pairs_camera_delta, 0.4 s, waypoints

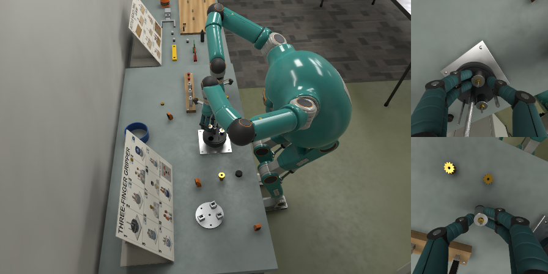R 59 -173 1594, 2 64 77, 46 68 -57, 14, tips 0 -16 144, 12 15 146, -12 16 146. L 20 -55 1439, 1 67 74, 55 -62 56, 26, tips 0 22 145, 12 -21 147, -12 -21 147. Base. Camera 1153, 0 -64 -77

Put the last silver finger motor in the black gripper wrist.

R: position x=+0 y=+0 z=-1 rotation rx=-0.1 ry=-0.6 rz=-0.5 grip=-14 thumb thumb_x=+0 thumb_y=+19 thumb_z=-8 index index_x=+0 index_y=-16 index_z=-6 middle middle_x=+0 middle_y=-16 middle_z=-6 | L: position x=+0 y=-39 z=-46 rotation rx=+0.1 ry=-0.3 rz=+0.2 grip=+1 thumb thumb_x=+0 thumb_y=-1 thumb_z=+0 index index_x=+0 index_y=+1 index_z=+0 middle middle_x=+0 middle_y=+0 middle_z=+0 | base forward=+0 left=+0 turn_left=+0.0
